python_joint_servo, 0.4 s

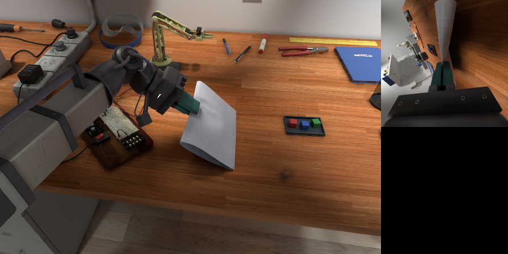R joints 16 88 88 -54 -77 -9, 605 -307 842, 0 -82 -57, 0 57 -82, 2. Torso joints 477. Camera 87 -398 1290, 70 13 -70, 17 -99 -2
arm.servo_j([0.276, 0.088, 0.088, -0.941, -1.342, -0.158])
arm.gripper.move(0.002)
torso.move(0.477)

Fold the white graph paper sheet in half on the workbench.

arm.servo_j([0.312, 0.091, 0.091, -0.632, -1.382, -0.249])
arm.gripper.move(0.005)
